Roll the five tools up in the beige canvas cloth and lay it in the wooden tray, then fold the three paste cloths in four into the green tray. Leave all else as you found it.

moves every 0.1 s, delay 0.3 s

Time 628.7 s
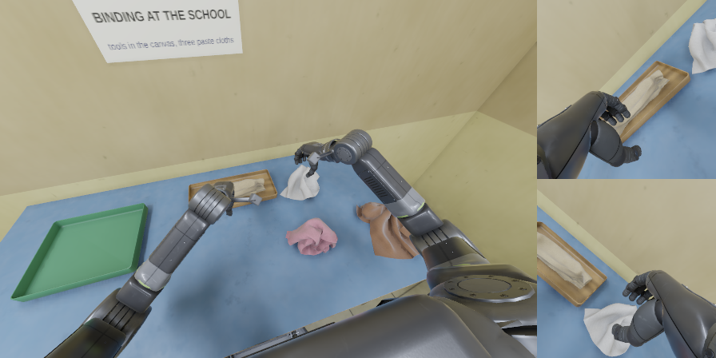C546 R535614367487599510454485588050t515515624i521580625m504580625r487580621l473582609e605600284 L471631334497599510510510401050t515486625i521421625m504421625r488420622l472418609e424621257

R538494475498497502500e522487462 L540503474498501499500e526504499
R530495480 L532502479e519500503
R522496487499498500500 L523502485499501500500e509496508
R513498492 L513502491e502495508
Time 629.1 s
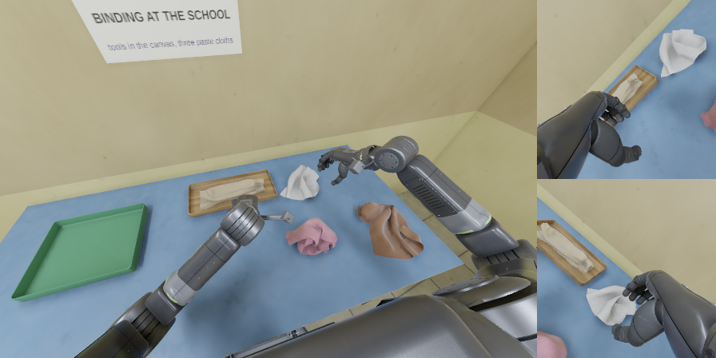C546 R552611355483598508450484585050t515515624i521580625m504580625r487580621l473582609e619592268 L490633323498600508509508401050t515486625i521421625m504421625r488420622l472418609e435624256

R506499497
hold
hold
L499499500
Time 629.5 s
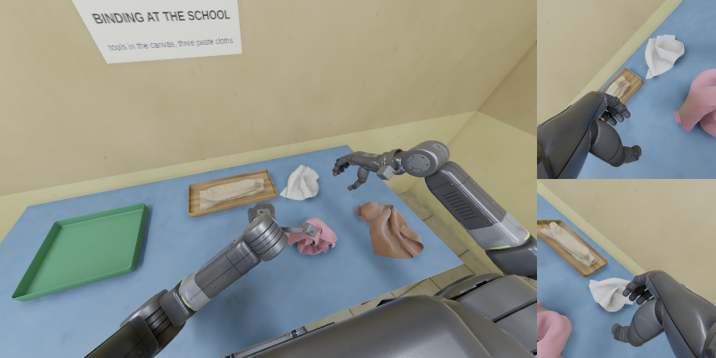C546 R560610350483598507449485584050t515515624i521580625m504580625r487580621l473582609e620592262 L498634317497600507508507401050t515486625i521421625m504421625r488420622l472418609e437623259

hold
hold
R498499500
R497500501 L499499501
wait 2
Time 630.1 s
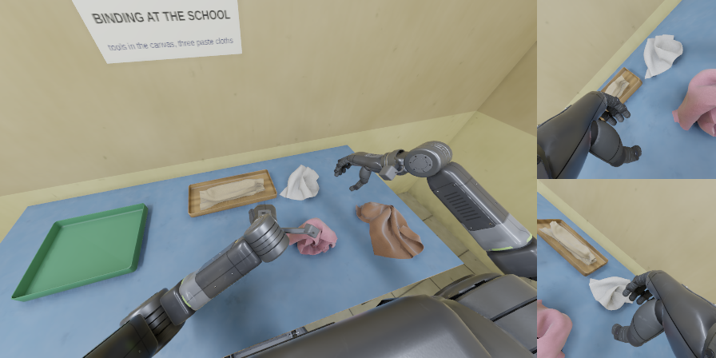C546 R561610350483598507449485584050t515515624i521580625m504580625r487580621l473582609e620592262 L498634317498600507508507401050t515486625i521421625m504421625r488420622l472418609e437623259

hold
B499500500
B492499500
B478498500
B463497500
